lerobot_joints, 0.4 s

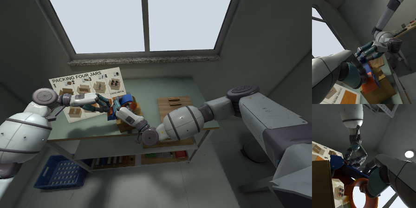R joints 83 37 -110 118 -70 -71 73, 642 52 1056, 99 10 -3, -4 70 72, 14, tips 21 41 152, 33 76 154, 9 74 153. L joints 45 41 -22 100 106 -72 -59, 639 151 1017, 5 -50 -86, -8 86 -50, 0, tips 20 -55 151, 30 -65 154, 7 -62 152. Torso joints 524. Base. Head -14 46. Camera 160 -20 1500, 68 -17 -72, -25 -97 0
{"right_j1.pos": 82.8, "right_j2.pos": 37.1, "right_j3.pos": -110.4, "right_j4.pos": 117.7, "right_j5.pos": -70.2, "right_j6.pos": -71.0, "right_j7.pos": 73.1, "right_grip.pos": 12, "right_thumb_x.pos": 21.1, "right_thumb_y.pos": 40.9, "right_thumb_z.pos": 152.1, "right_index_x.pos": 32.8, "right_index_y.pos": 76.4, "right_index_z.pos": 153.7, "right_middle_x.pos": 8.7, "right_middle_y.pos": 73.8, "right_middle_z.pos": 153.3, "left_j1.pos": 45.0, "left_j2.pos": 41.1, "left_j3.pos": -22.4, "left_j4.pos": 99.7, "left_j5.pos": 106.5, "left_j6.pos": -72.1, "left_j7.pos": -59.2, "left_grip.pos": 0, "left_thumb_x.pos": 20.4, "left_thumb_y.pos": -54.9, "left_thumb_z.pos": 151.3, "left_index_x.pos": 29.8, "left_index_y.pos": -64.9, "left_index_z.pos": 153.9, "left_middle_x.pos": 6.6, "left_middle_y.pos": -62.4, "left_middle_z.pos": 152.4, "t1.pos": 523.8, "forward.pos": 0.0, "left.pos": 0.0, "turn_left.pos": 0.0, "pan.pos": -14.4, "tilt.pos": 45.8}

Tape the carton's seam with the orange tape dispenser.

{"right_j1.pos": 82.9, "right_j2.pos": 37.2, "right_j3.pos": -110.4, "right_j4.pos": 117.6, "right_j5.pos": -70.0, "right_j6.pos": -70.7, "right_j7.pos": 73.1, "right_grip.pos": 0, "right_thumb_x.pos": 23.2, "right_thumb_y.pos": 70.0, "right_thumb_z.pos": 141.0, "right_index_x.pos": 30.9, "right_index_y.pos": 59.2, "right_index_z.pos": 147.1, "right_middle_x.pos": 8.1, "right_middle_y.pos": 62.8, "right_middle_z.pos": 148.3, "left_j1.pos": 44.8, "left_j2.pos": 40.5, "left_j3.pos": -22.8, "left_j4.pos": 99.4, "left_j5.pos": 105.8, "left_j6.pos": -71.7, "left_j7.pos": -59.6, "left_grip.pos": 0, "left_thumb_x.pos": 26.2, "left_thumb_y.pos": -84.3, "left_thumb_z.pos": 136.1, "left_index_x.pos": 28.8, "left_index_y.pos": -43.5, "left_index_z.pos": 143.7, "left_middle_x.pos": 6.9, "left_middle_y.pos": -55.0, "left_middle_z.pos": 148.4, "t1.pos": 523.1, "forward.pos": -0.2, "left.pos": 0.0, "turn_left.pos": 0.0, "pan.pos": -14.4, "tilt.pos": 45.7}
